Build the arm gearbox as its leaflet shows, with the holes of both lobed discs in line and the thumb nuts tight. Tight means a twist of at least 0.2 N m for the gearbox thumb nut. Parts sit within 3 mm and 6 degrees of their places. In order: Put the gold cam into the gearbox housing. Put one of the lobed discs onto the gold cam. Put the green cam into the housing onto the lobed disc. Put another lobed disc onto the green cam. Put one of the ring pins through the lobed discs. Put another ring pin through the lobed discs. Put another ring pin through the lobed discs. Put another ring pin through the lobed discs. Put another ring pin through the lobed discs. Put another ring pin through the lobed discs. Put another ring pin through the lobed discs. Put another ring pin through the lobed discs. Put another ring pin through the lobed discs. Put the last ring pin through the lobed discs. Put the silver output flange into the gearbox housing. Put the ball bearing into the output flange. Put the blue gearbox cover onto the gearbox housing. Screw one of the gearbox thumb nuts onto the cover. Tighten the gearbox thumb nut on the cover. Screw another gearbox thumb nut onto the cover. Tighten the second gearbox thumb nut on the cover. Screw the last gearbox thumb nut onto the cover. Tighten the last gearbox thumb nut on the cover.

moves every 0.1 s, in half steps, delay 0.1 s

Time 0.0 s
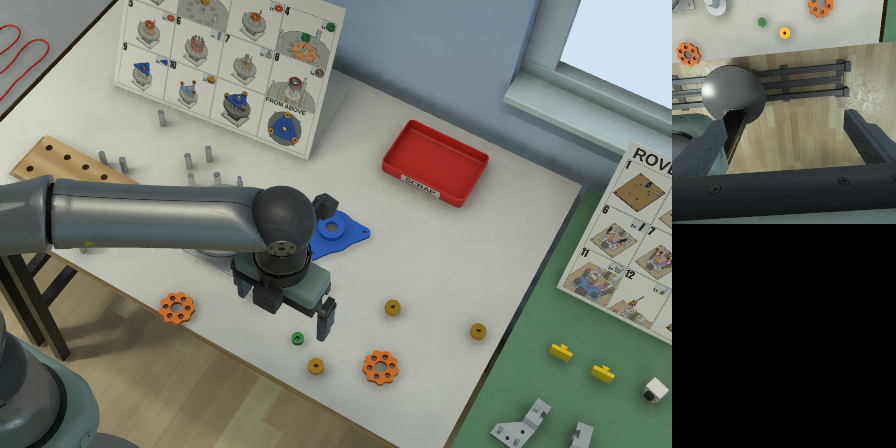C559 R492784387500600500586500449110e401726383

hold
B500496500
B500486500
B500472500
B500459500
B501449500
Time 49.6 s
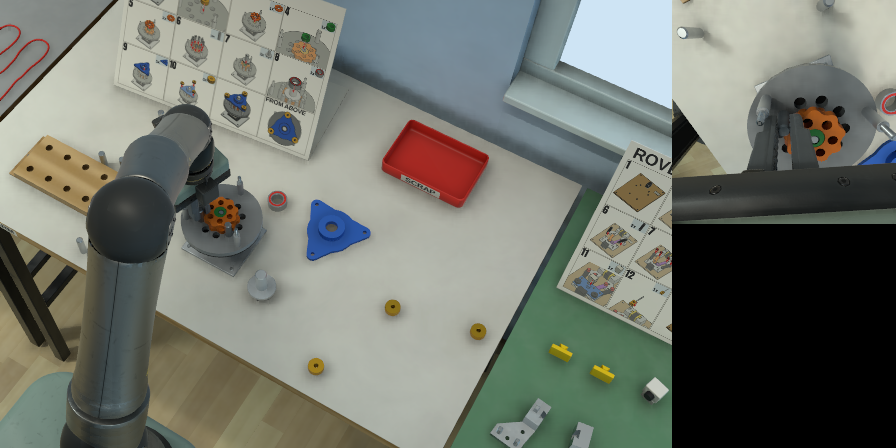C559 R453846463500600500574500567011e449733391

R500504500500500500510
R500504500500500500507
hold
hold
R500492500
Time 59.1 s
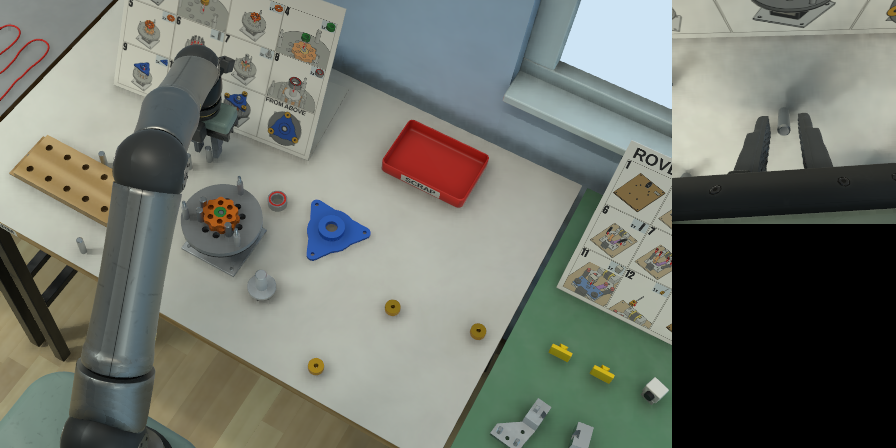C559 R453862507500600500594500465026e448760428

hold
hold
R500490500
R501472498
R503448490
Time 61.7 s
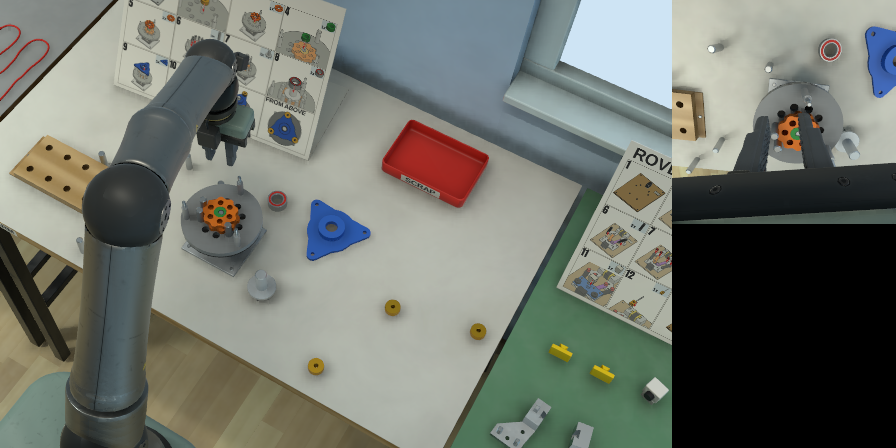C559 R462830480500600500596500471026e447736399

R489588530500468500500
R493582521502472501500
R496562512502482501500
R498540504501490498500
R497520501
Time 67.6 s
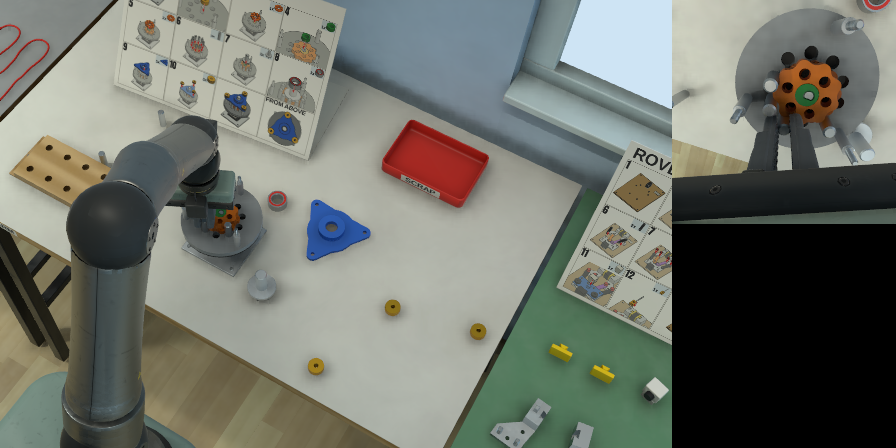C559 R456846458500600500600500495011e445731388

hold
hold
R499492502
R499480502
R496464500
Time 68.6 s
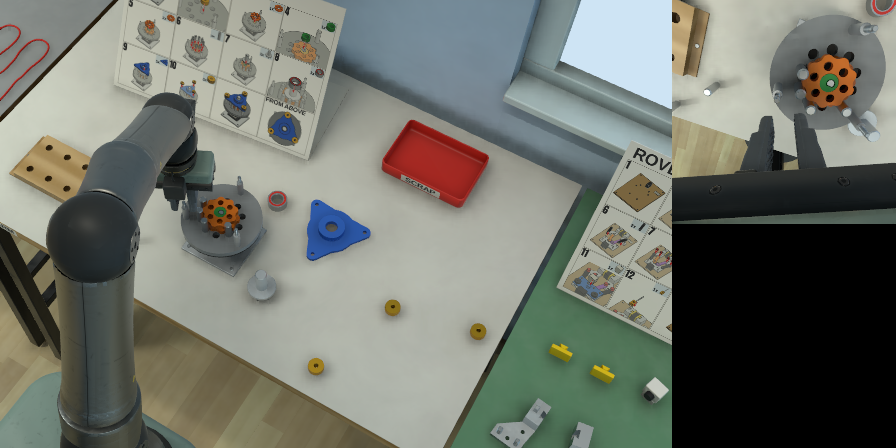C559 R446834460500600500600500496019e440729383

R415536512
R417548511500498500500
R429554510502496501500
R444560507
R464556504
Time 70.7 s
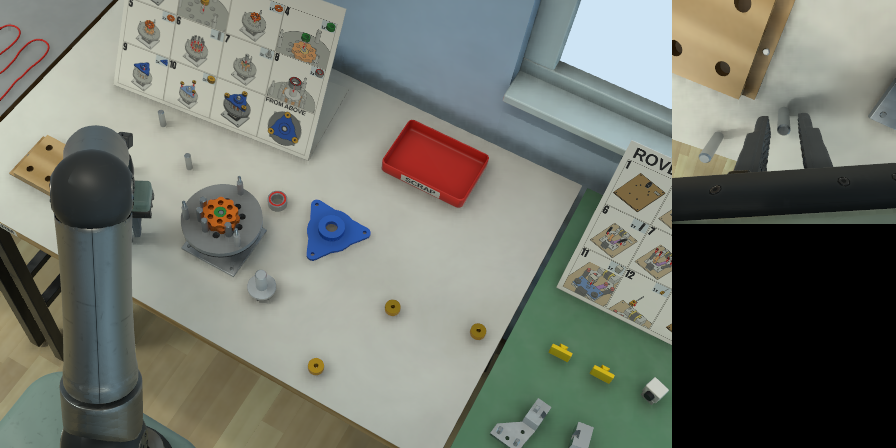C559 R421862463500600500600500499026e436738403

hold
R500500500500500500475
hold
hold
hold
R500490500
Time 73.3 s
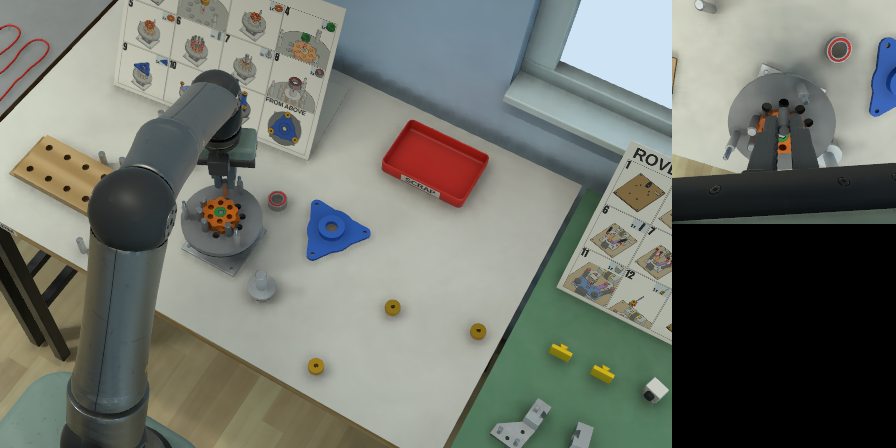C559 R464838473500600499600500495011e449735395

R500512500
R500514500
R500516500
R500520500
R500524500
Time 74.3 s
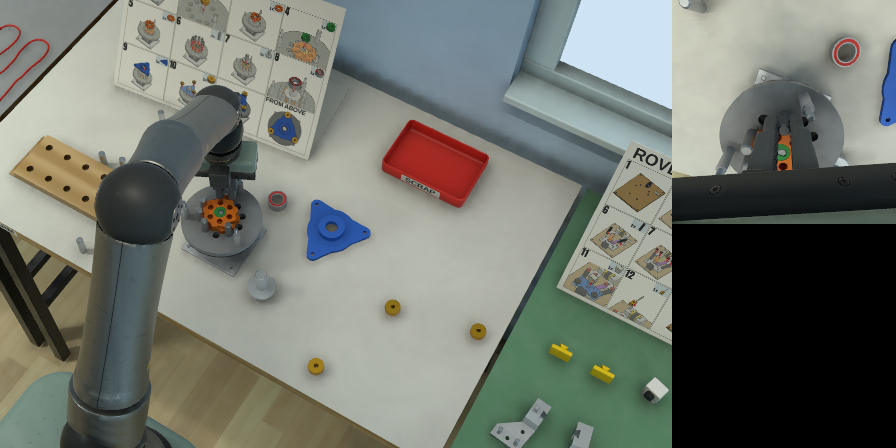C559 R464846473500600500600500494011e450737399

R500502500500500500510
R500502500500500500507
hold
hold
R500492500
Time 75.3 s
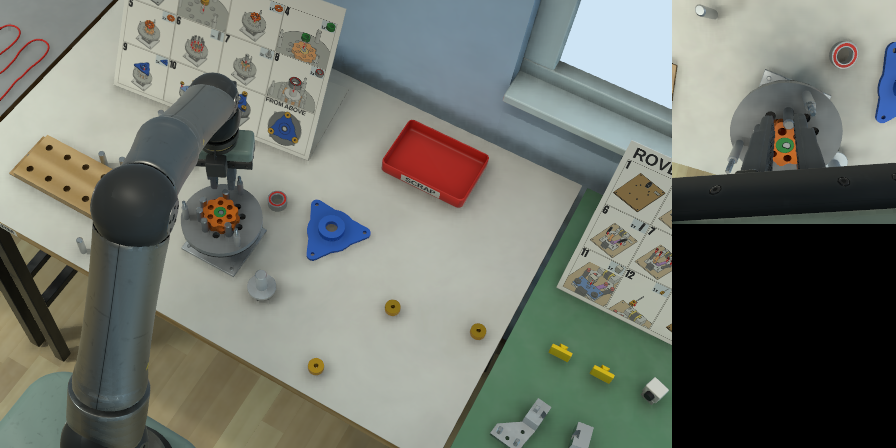C559 R462840476500600500600500495018e449736398

R447524580500496500500
R447536580500496500500
R450542573500496500500
R457550565
R468550549
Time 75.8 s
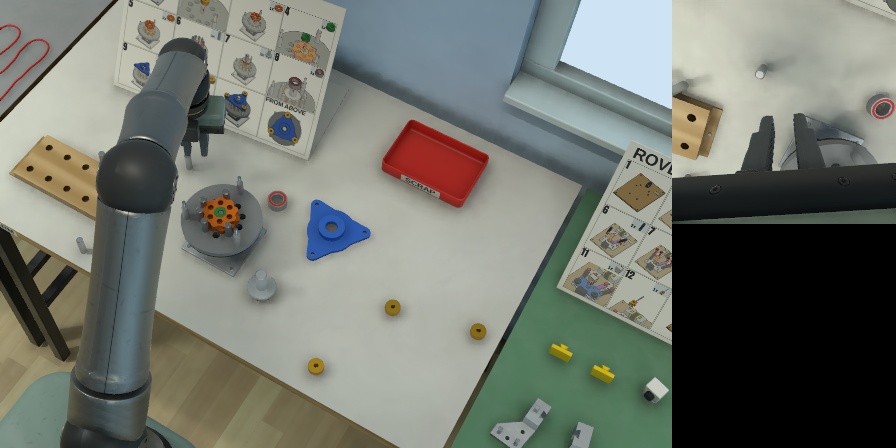C559 R449845496500600499600500498018e446747415

R483542527
R493526510502498501500
R499510502
hold
hold
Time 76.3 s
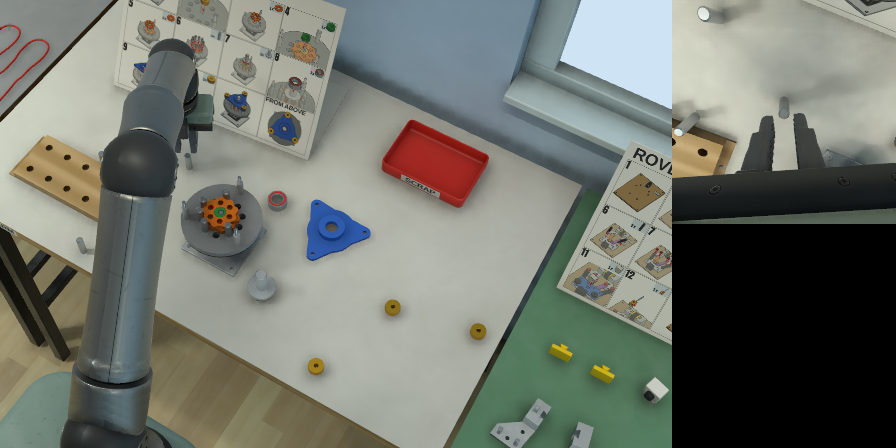C559 R444855503500600500600500499018e445754423

R500500500
R500506500500500500508
R500518500
R499526502
R500526500
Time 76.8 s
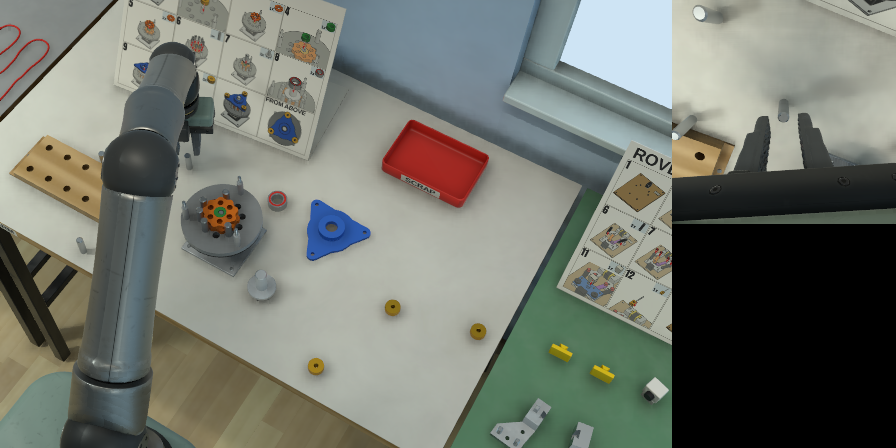C559 R444857503500600500600500499026e445754423

R500522500
R502520501
R500516500
hold
hold
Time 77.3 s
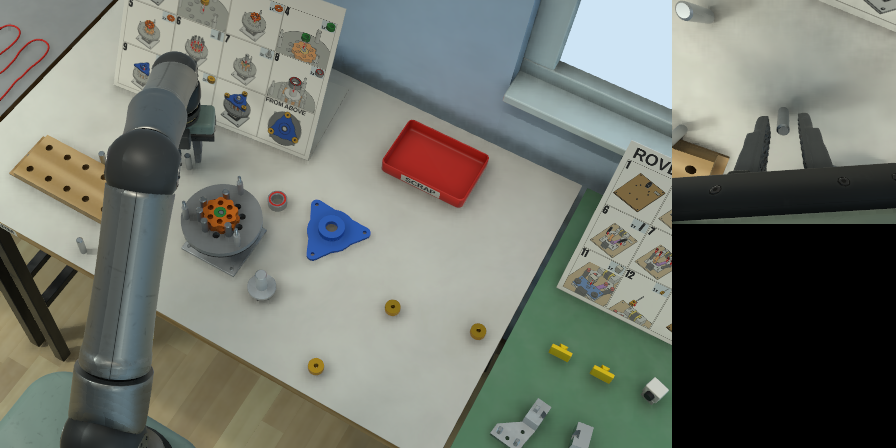C559 R444862503500600500600500499026e446757425

hold
R500500500501500498474
hold
R500500500500500500500
hold
R500492500
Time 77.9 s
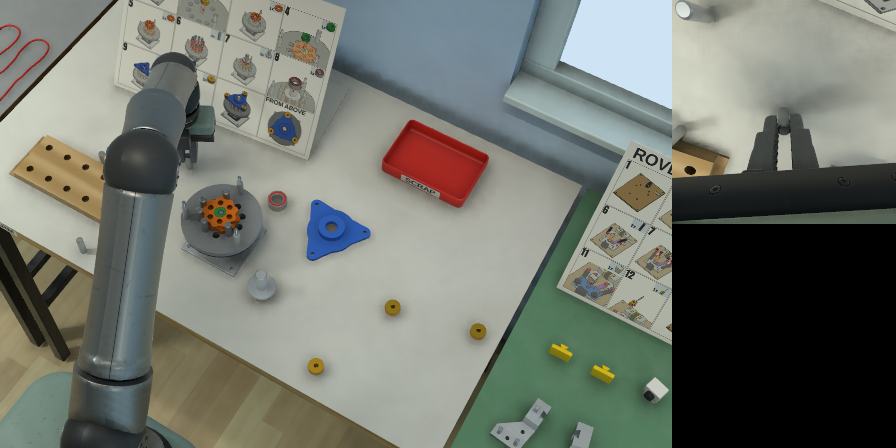C559 R444862503500600500600500499011e445757425

R500476500
R505454496
R510436485
R519426472500502500500
R530426455
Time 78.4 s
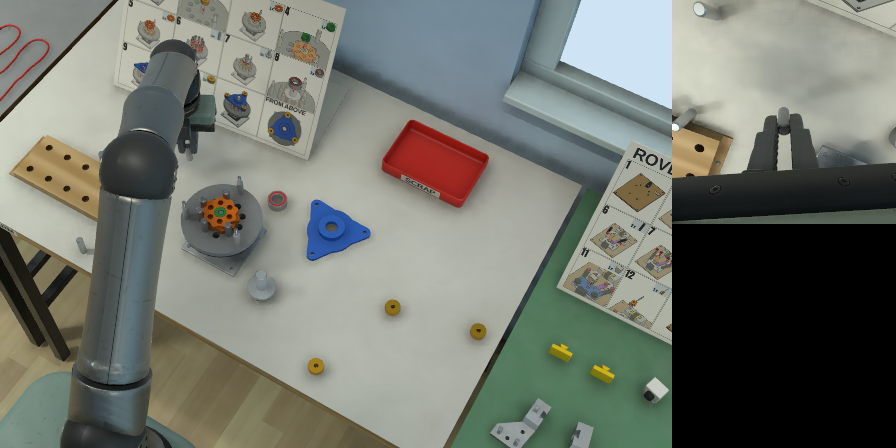C559 R446851501500600500600500499011e445752421

R539432443497502501500
R544442437
R549450433500502500500
R551456428500504500500
R552466426
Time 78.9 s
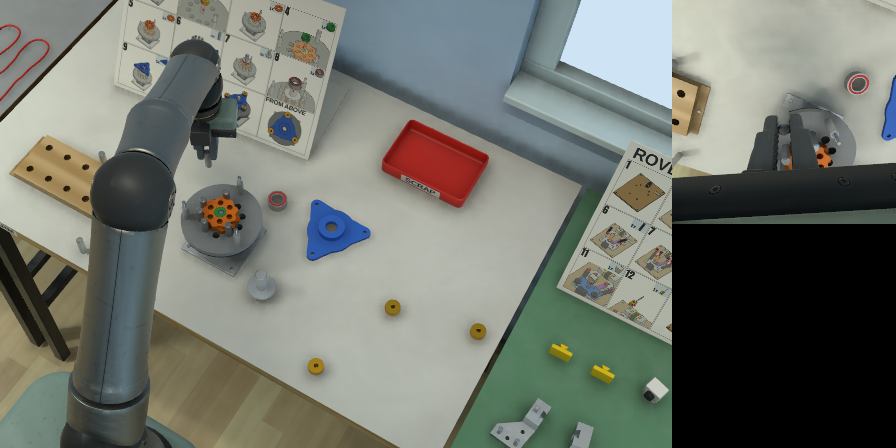C559 R458834484500600501600500497011e447739404

R553476424498502499500
R548492430
R539518443500502500500
R528536465
R513536484
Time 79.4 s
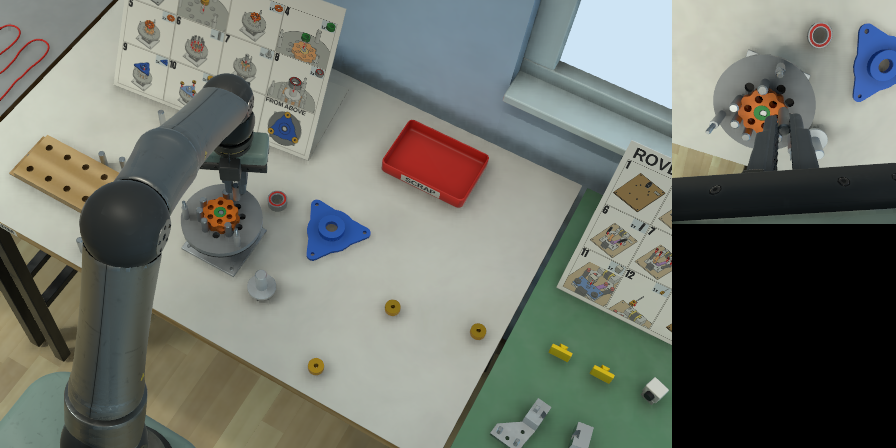C559 R470833466500600500600500495011e448732389

R502524496
R500510500
R500502500
hold
hold
R500506500
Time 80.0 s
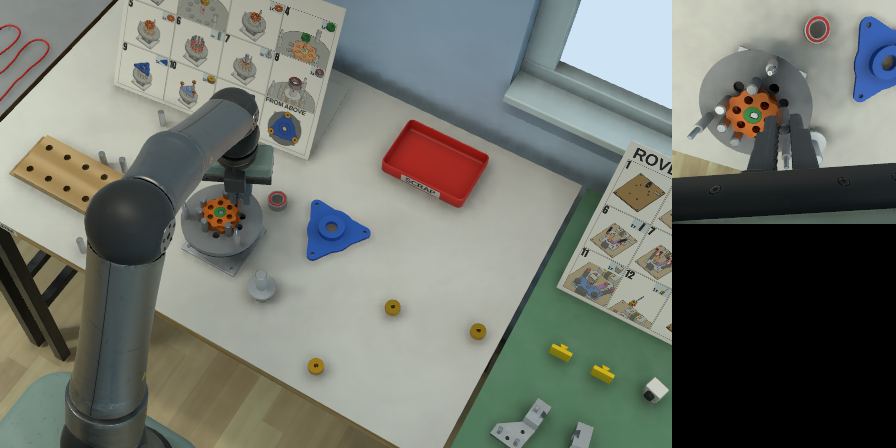C559 R471838465500600500600500495011e449733390

R499512502
R499516502
R500516500
R500518500
R500522500
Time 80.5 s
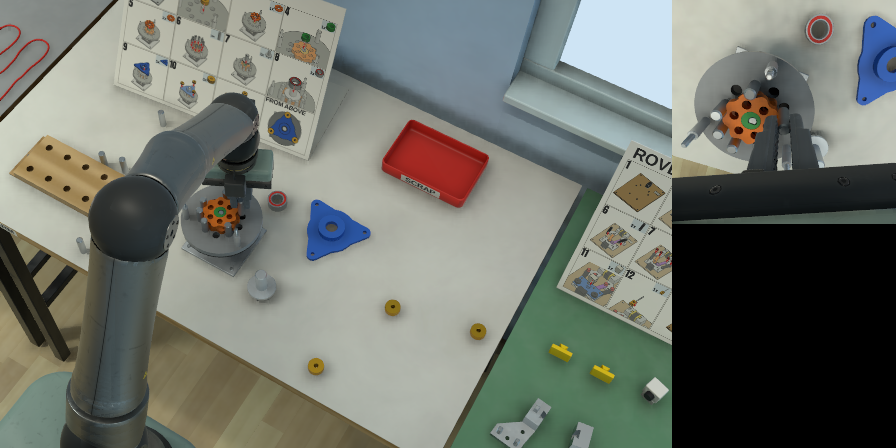C559 R471841465500600500600500495011e450733392

R500524500
R500522500
R500514500
hold
hold
R500502500498500499510
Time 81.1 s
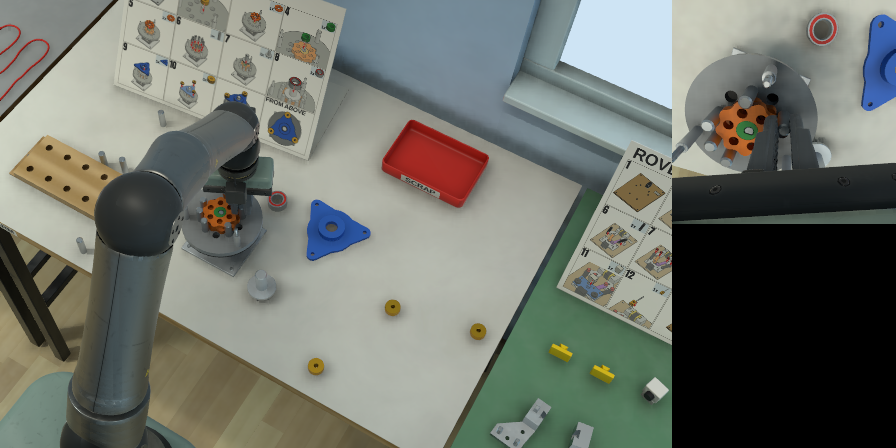C559 R471846465500600501600500495011e451735394

R500502500498500499507
hold
hold
R500492500
R500476500
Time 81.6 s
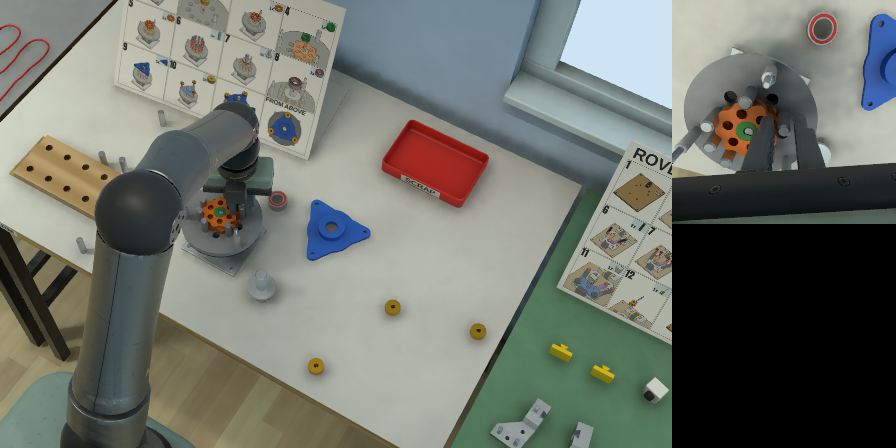C559 R471846465501600500600499495018e451735394

R494454499
R481436497
R457436496
R425452492499498502500
R404476490
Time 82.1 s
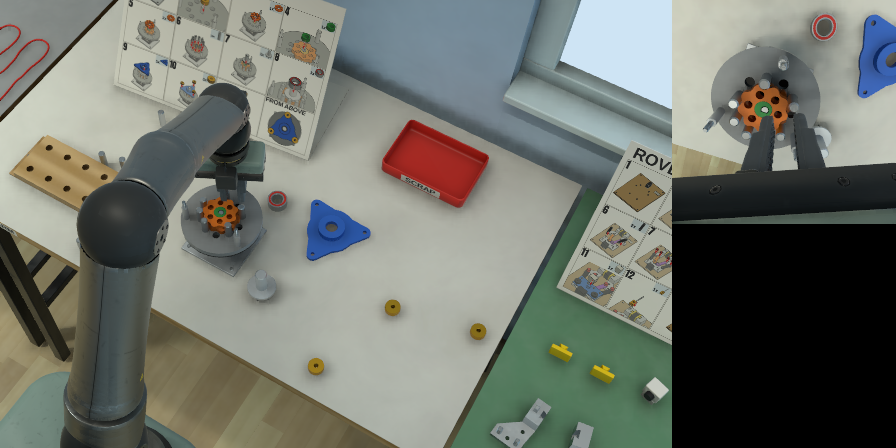C559 R466833465501600500600499495018e446731388

R395496490500498500500
R393514489
R395524490500498500500
R395530490
R397534489499498502500
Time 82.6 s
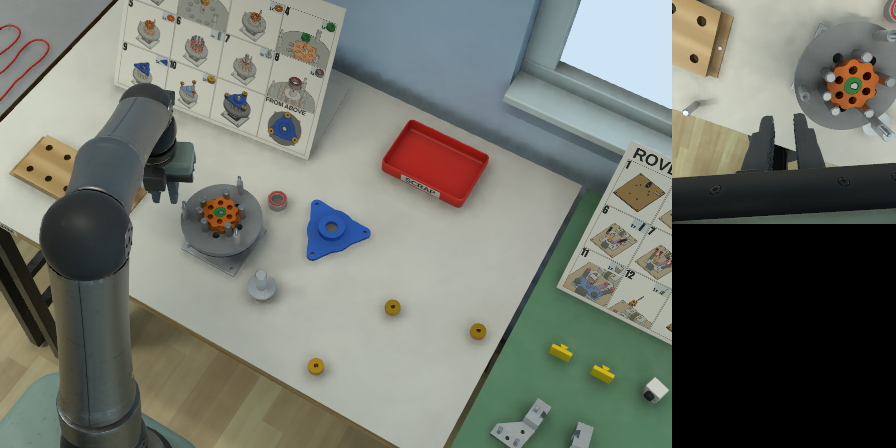C559 R438833462501600500600499497018e438729383

R399538490
R401542491500498500500
R406550489
R416556492502498501500
R437554494
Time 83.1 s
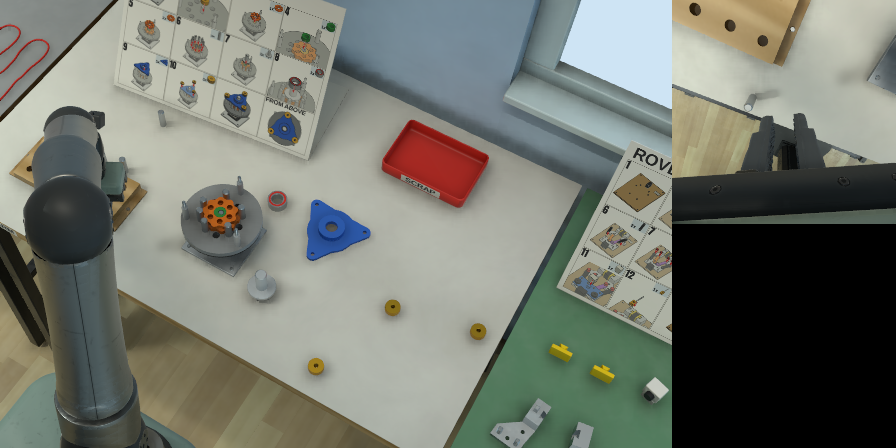C559 R410845458501600499600499498018e432731390

R464544495
R486528497
R496512500
hold
hold
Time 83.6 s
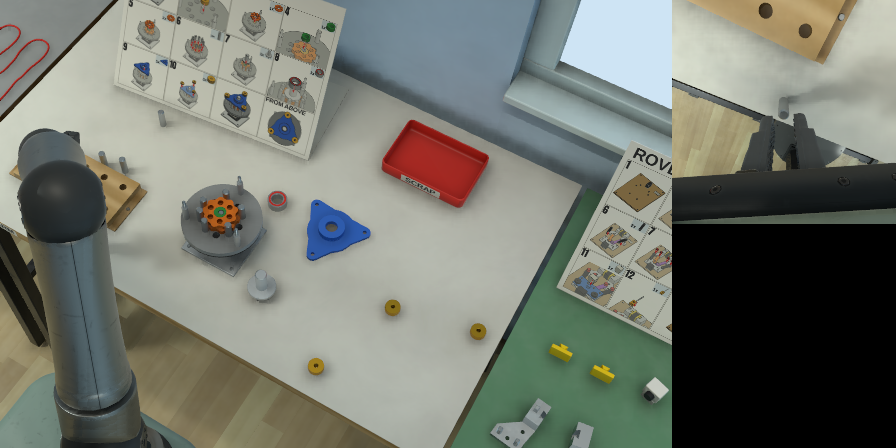C559 R401855457500600500600500499018e429734397

R500512500500498500508
R500522500
R499526502e508510520
R500524500e508510520
R502522501e501508516
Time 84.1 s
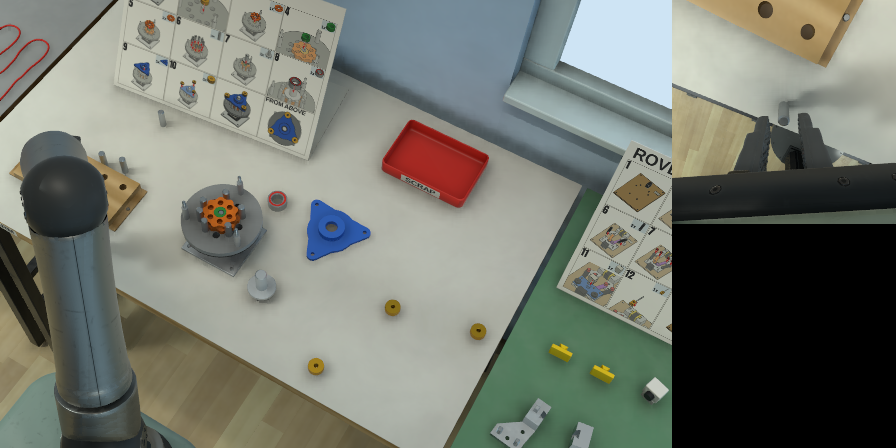C559 R401858457500600500600500500026e429736400

R498518499e498508512
R498512499e498506508
Re499502502
hold
hold
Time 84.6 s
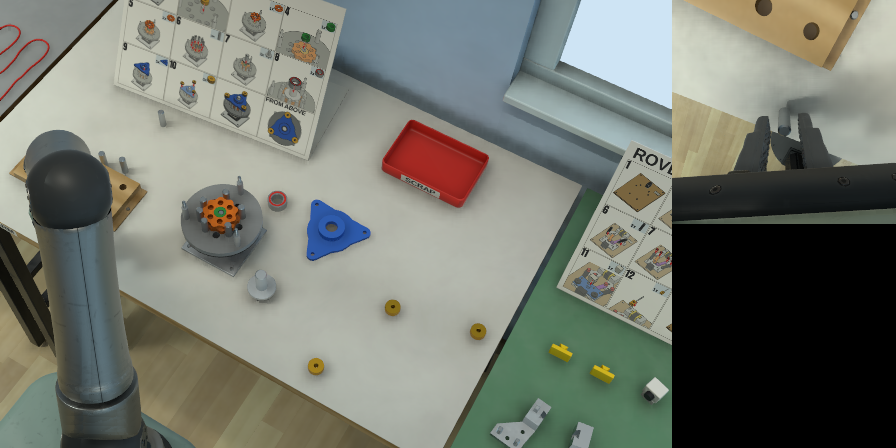C559 R401862457500600500600500500026e429737403

R502500501499500502474
hold
hold
hold
R500492500
R500476500
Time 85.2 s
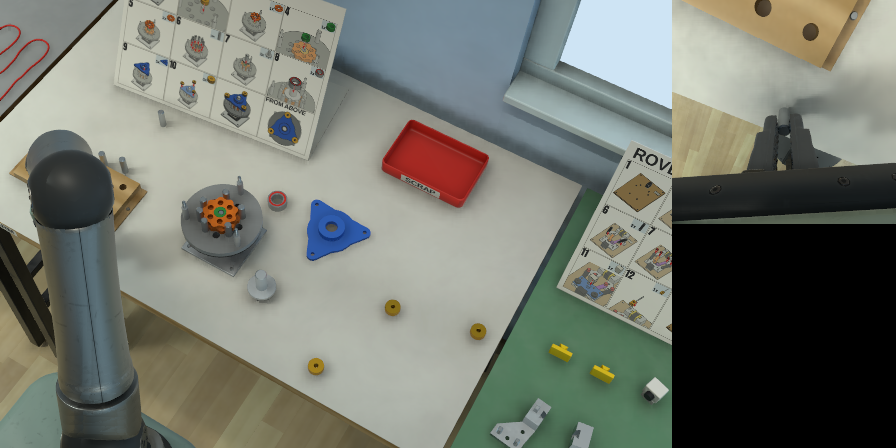C559 R401862458500600500600500500011e430737403

R509452500500502500500
R522432500500506500500
R540424501500510500500
R558426501500510500500
R573434502498512499500
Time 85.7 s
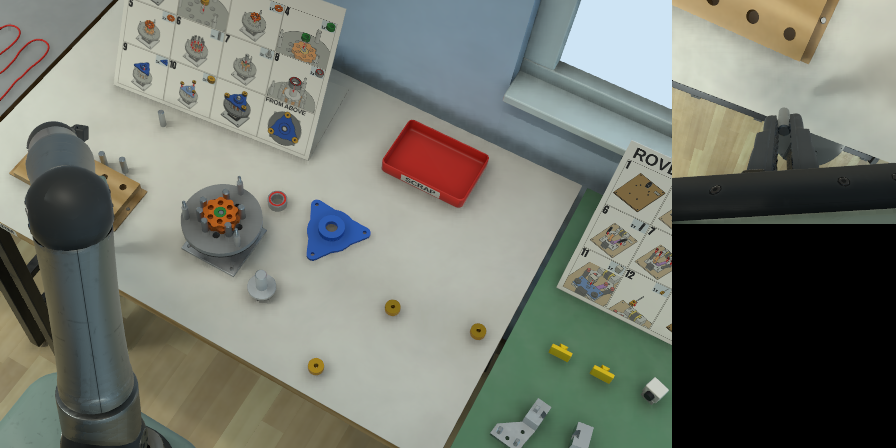C559 R406848458500600500600501495011e432732393

R582444502498514499500
R587452503500514500500
R591456503500514500500
R594462502498514499500
R596466503499514497500
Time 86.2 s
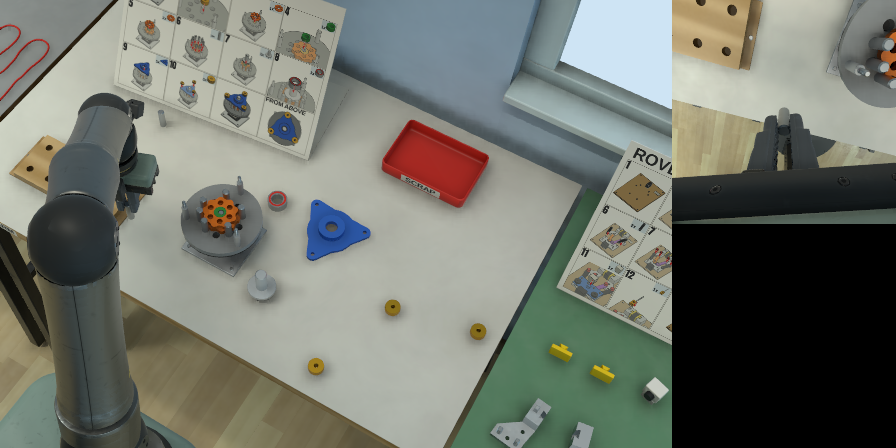C559 R429833458499600500599501483011e436728381

R596470503501514498500
R597476504500514500500
R599488505500512500500
R599502505501512498500
R585522502501510498500
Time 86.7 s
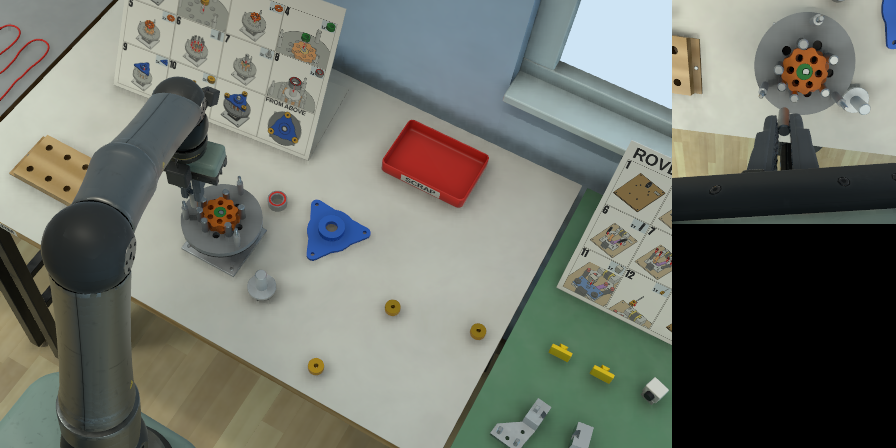C559 R456826460499600500596501470011e440728379

R560546502500508500500
R536556501
R513546500
R503526499
R500510500
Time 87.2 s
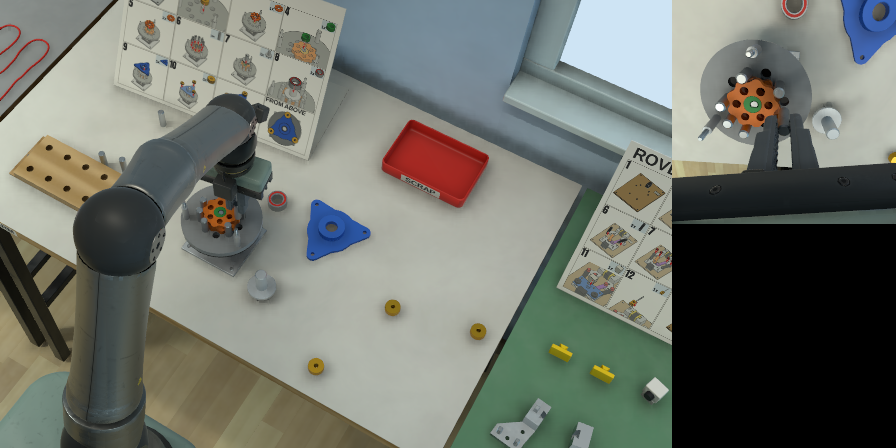C559 R470836460500600500594500465011e447731386

hold
R498500499
hold
hold
R500506500
R500512500500502500500
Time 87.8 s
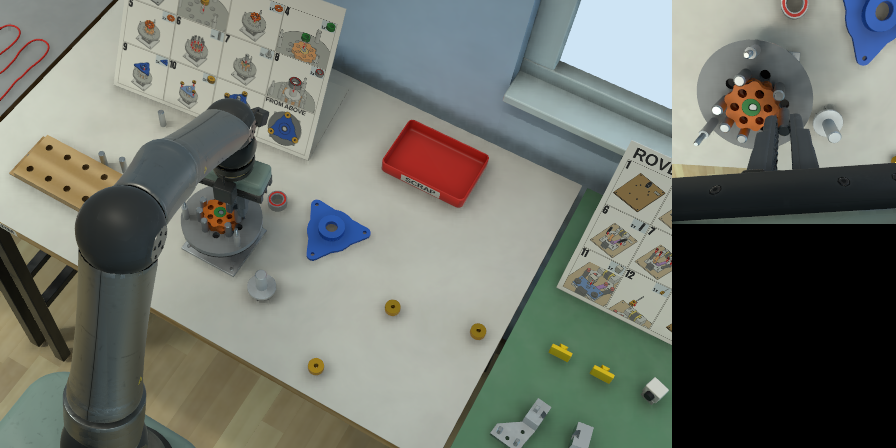C559 R470838460500600500594500465011e447731387

R500514500
R500516500
R500520500
R500524500
R500524500
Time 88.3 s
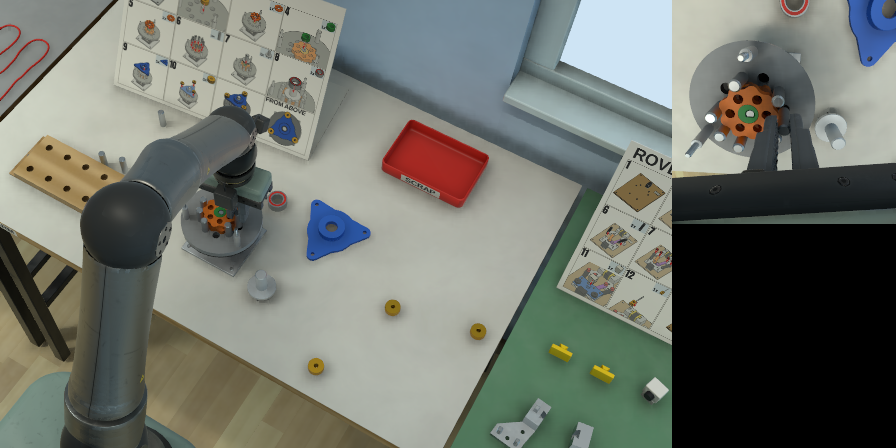C559 R470843460500600500593500464011e448732389

R499520502
R500512500
R500504500
hold
hold
R500504500500500500510
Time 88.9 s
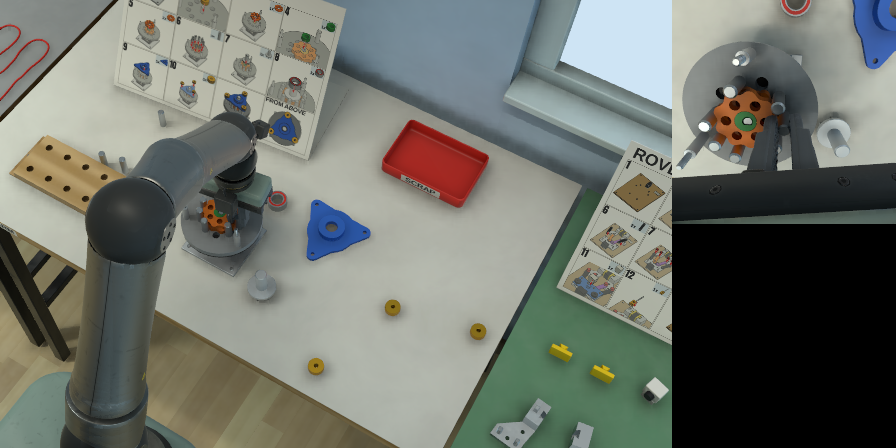C559 R470846460500600500593500464011e449733391

R500504500500500500507
hold
hold
R500492500
R500478500
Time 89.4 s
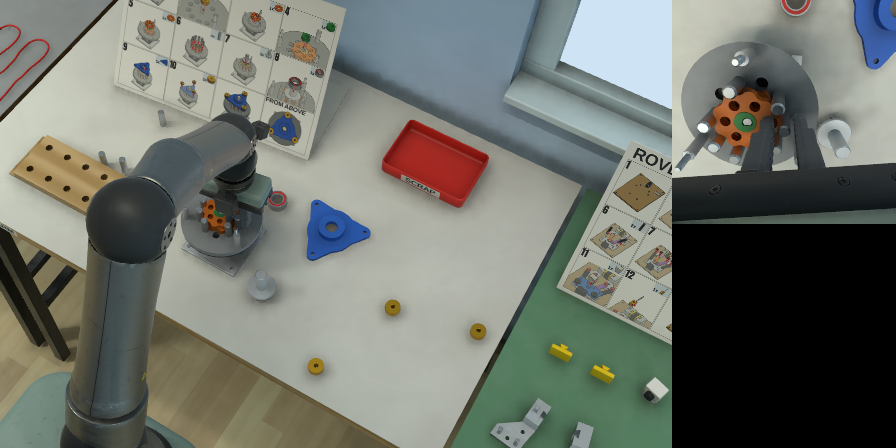C559 R470846460500600500593500464018e449733391

R492466507500496500500
R475462518500492500500
R456470533500484500500
R436486548500474500500
R425500558500468500500
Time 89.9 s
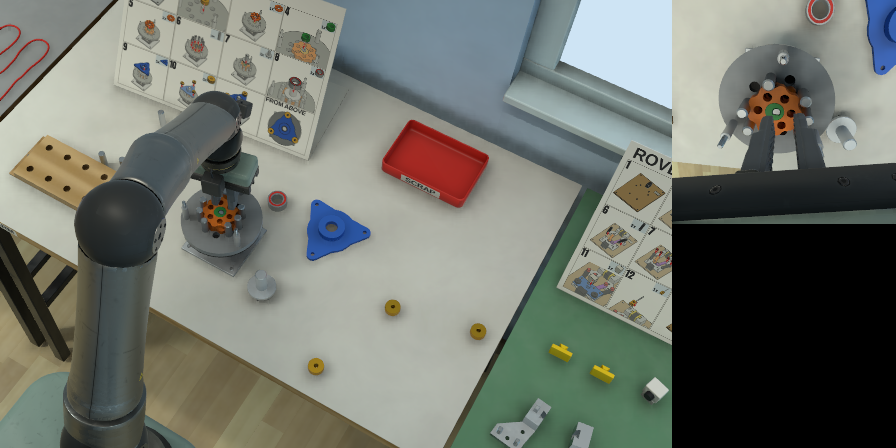C559 R463838465500600500596500473018e447732389

R421508560500464500500
R422512558500460500500
R422516558500458500500
R422520558500460500500
R422522558500460500500
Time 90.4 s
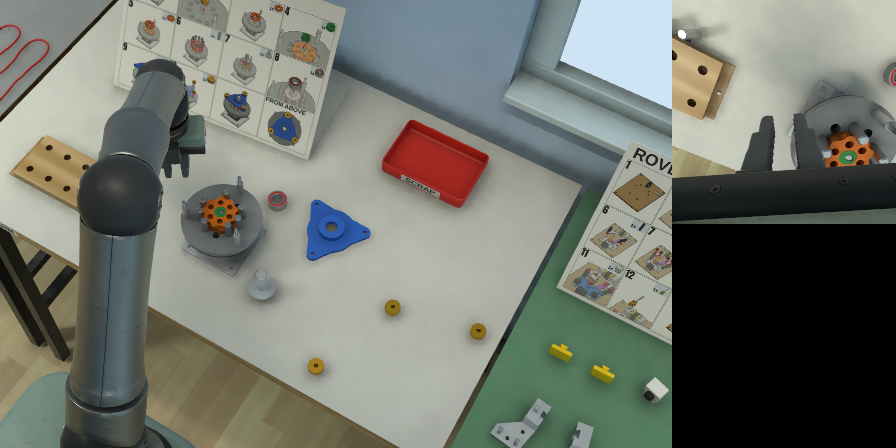C559 R441841481500600500600500509018e444737401

R423524557502460501500
R424526555502464501500
R429532553500468500500
R436536548500472500500
R452536536502480501500
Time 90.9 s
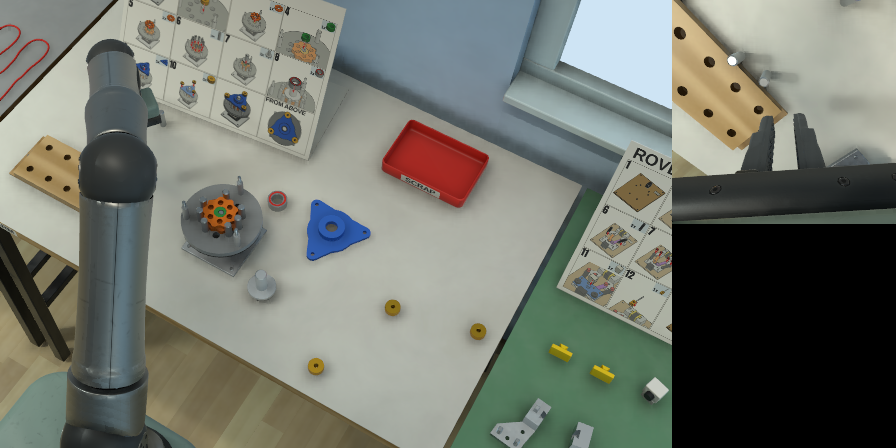C559 R420849497500600499590500543018e440748417

R471530521502490501500
R486522509502496501500
hold
hold
hold
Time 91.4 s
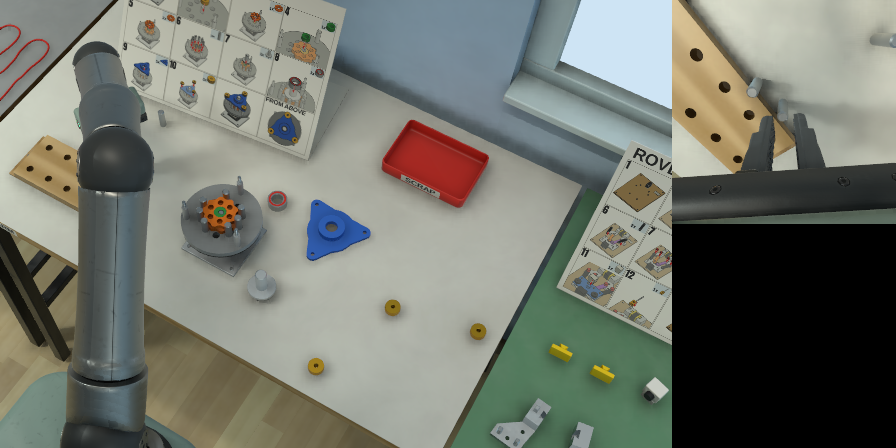C559 R415855501500600500587500549018e437754424

R500512500500500500508
R499522497
R499526497
R501524498
R500524500
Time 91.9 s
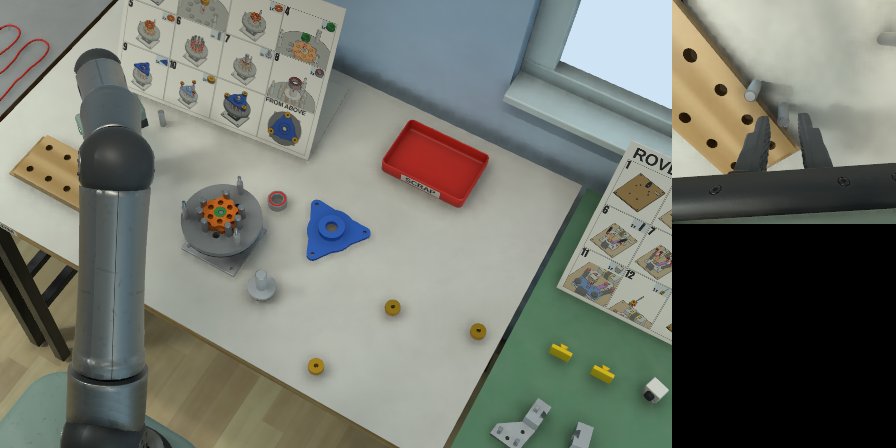C559 R414859500500600500587500549026e437755425

R500520500
R500512500
hold
hold
hold
R500498500500500500474
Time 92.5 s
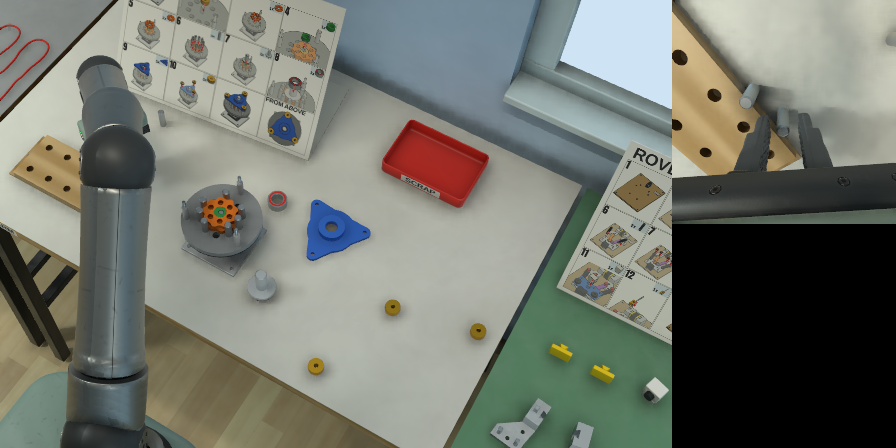C559 R415863500500600500587500549026e437757426

hold
R500500500
hold
R500492500
R500476500
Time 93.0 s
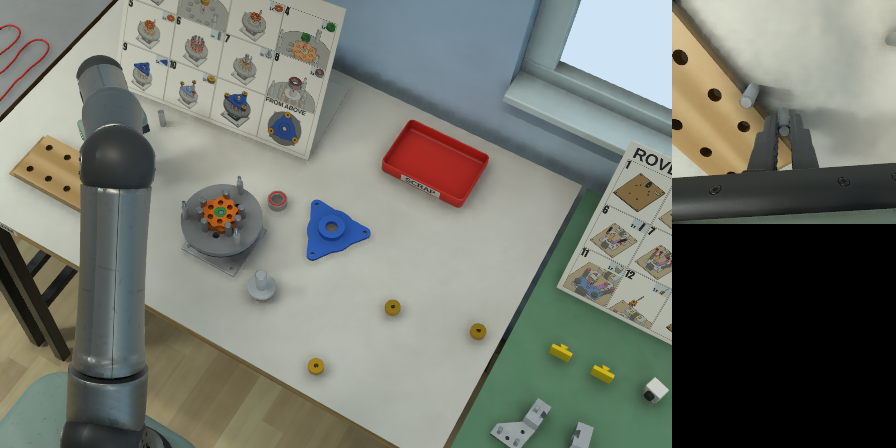C559 R415862500500600500587500549011e437757426

R509454496
R523434487
R539426477498498499500
R553430467
R567440463500498500500
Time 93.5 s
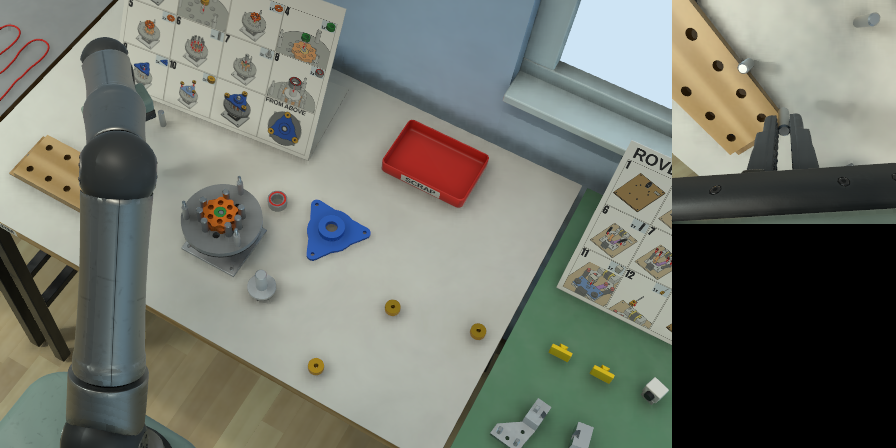C559 R421847497500600500587500550011e439750419

R576450459500498500500
R580458456498498499500
R580464454498496499500
R581468452
R583470453500498500500
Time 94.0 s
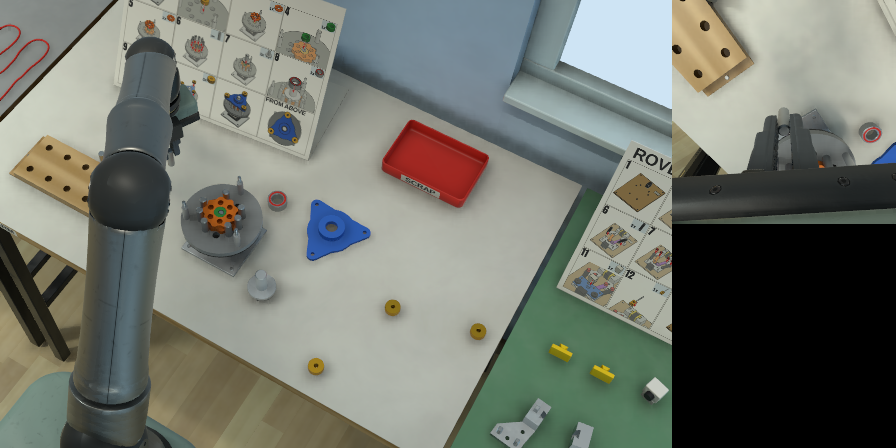C559 R442834485500600500585500552011e446739404

R586476452500498500500
R587484451
R580502456500498500500
R564522464
R543536475498498499500
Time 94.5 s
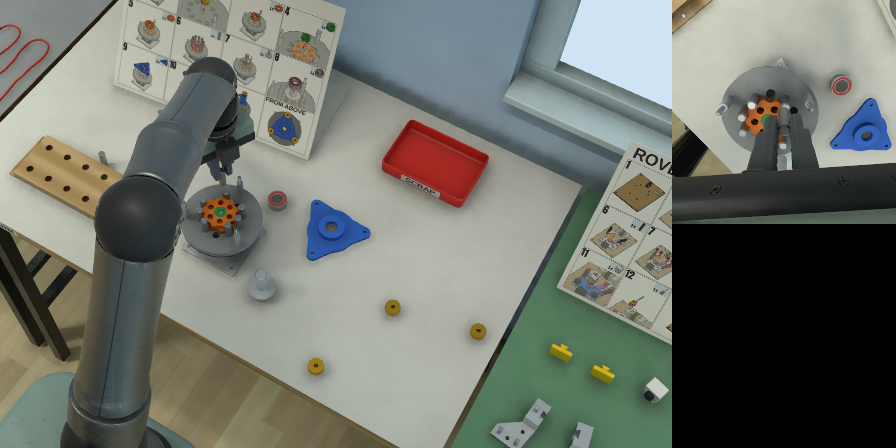C559 R465831472500600500584500554011e451734392

R519536490
R505526498
hold
hold
hold
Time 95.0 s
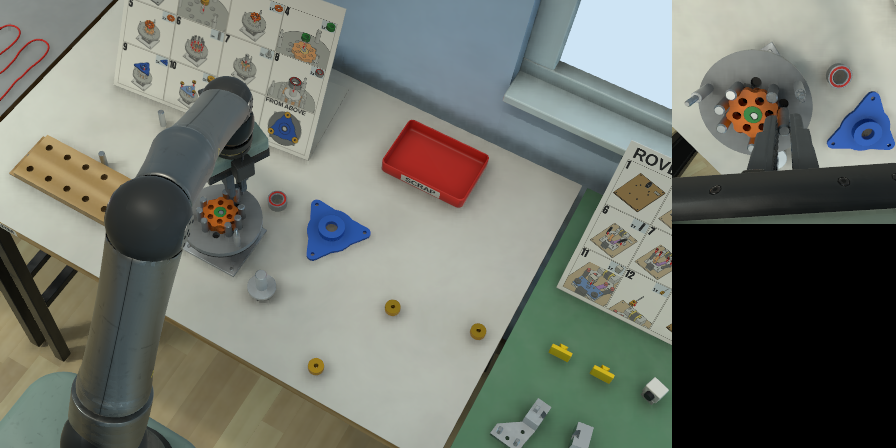C559 R469838470500600500584500555011e454735393

R500506500
R499512502
R499516502
R500516500
R500518500
R500522500
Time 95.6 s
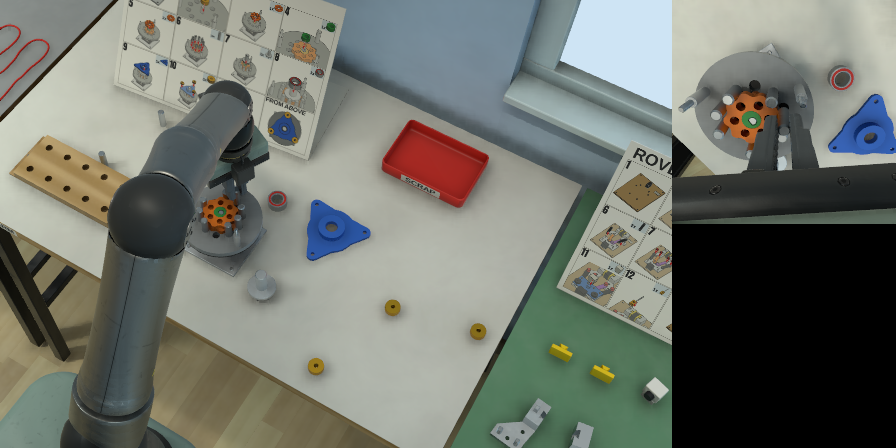C559 R469841470500600500584500555011e454736394

R500524500
R500522500
R500514500
hold
hold
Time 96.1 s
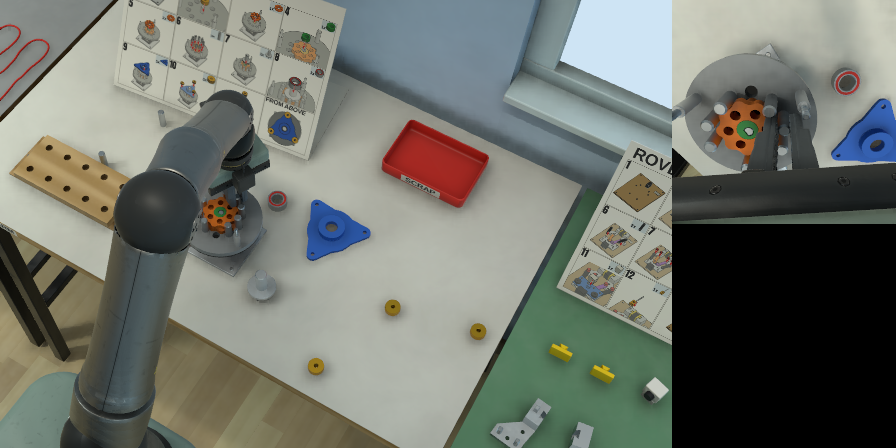C559 R469846470500600500584500554011e456737396

R500504500500500500510
R500504500500500500507
hold
hold
R500492500
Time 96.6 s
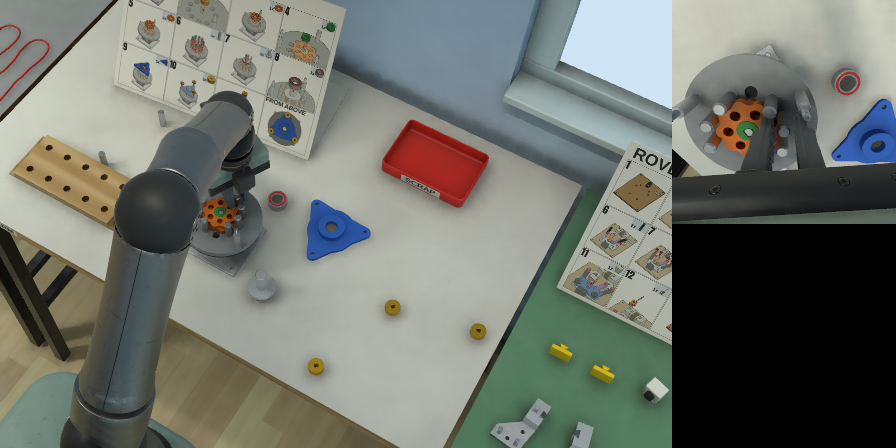C559 R469846470500600500584500554018e456737396

R500476500
R491460504
R476448512500502500500
R452452527500506500500
R428470539500508500500
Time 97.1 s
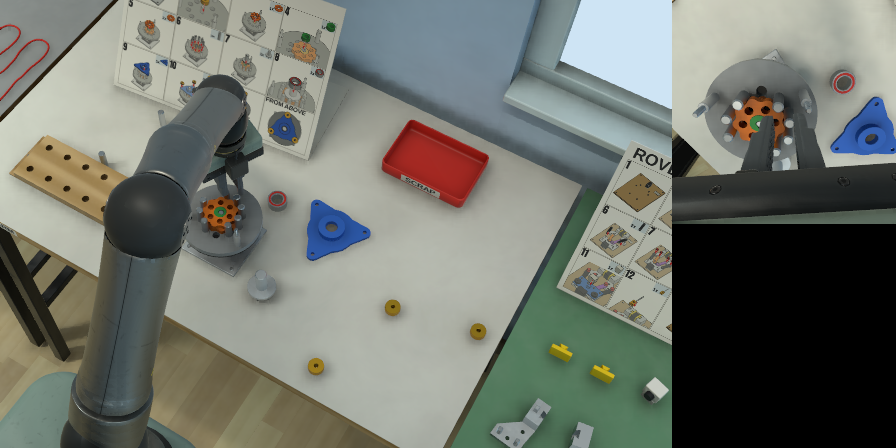C559 R465837472500600500585500553018e453735394

R412492547500508500500
R409506549500508500500
R409514549500510500500
R409522549500512500500
R409524549502510501500
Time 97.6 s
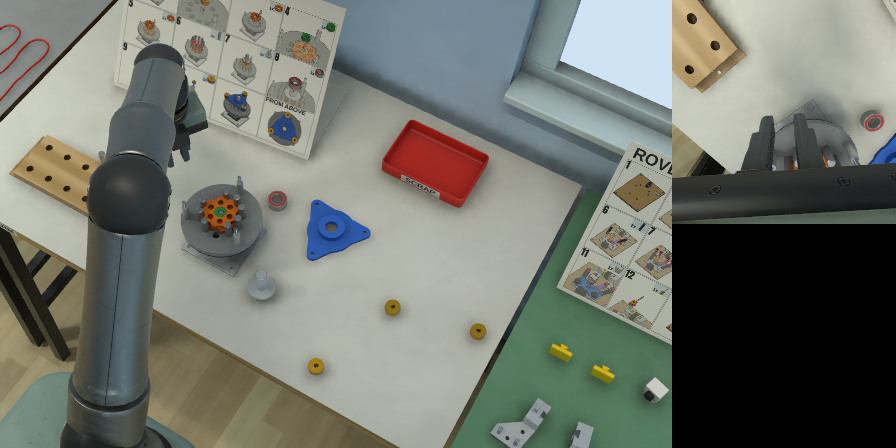C559 R441837485501600500589500545018e447738402

R409526549502510501500
R411528548500510500500
R412534547500510500500
R418538545502508501500
R425544540502506501500
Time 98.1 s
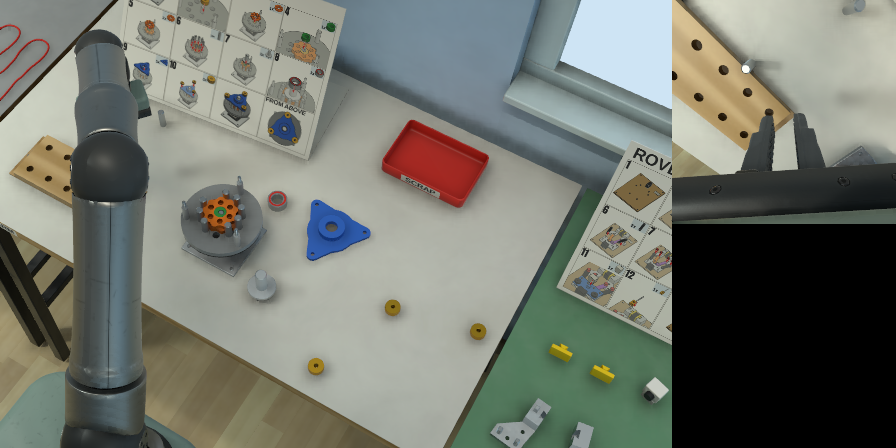C559 R416845498501600499593500537018e437748417

R443544531502506501500
R466538518
R487526507
R497512501
hold
